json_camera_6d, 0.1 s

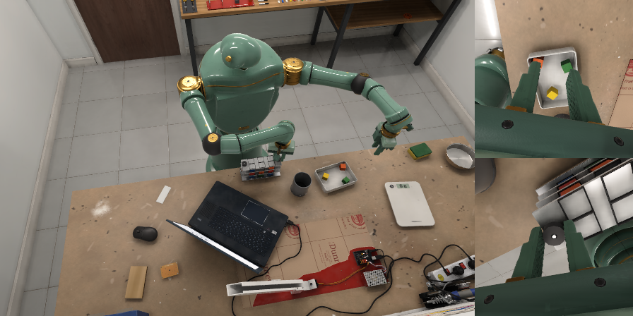R 191 1 1357, 0 53 85, -99 -10 6, 24. L 602 -39 1269, 0 53 85, -5 85 -53, 31. Base. Camera 2036, 0 -53 -85
{"right": {"position": [0.191, 0.001, 1.357], "rotation": [-0.114, 0.843, -0.526, -0.993, -0.098, 0.058], "gripper": 0.024}, "left": {"position": [0.602, -0.039, 1.269], "rotation": [0.999, 0.042, -0.022, -0.047, 0.849, -0.527], "gripper": 0.031}, "base": [0.000, 0.000, 0.000]}

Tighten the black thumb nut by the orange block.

{"right": {"position": [0.190, 0.001, 1.358], "rotation": [-0.570, 0.697, -0.435, -0.821, -0.486, 0.299], "gripper": 0.000}, "left": {"position": [0.601, -0.039, 1.269], "rotation": [0.999, 0.041, -0.023, -0.047, 0.849, -0.527], "gripper": 0.031}, "base": [0.000, 0.000, 0.000]}
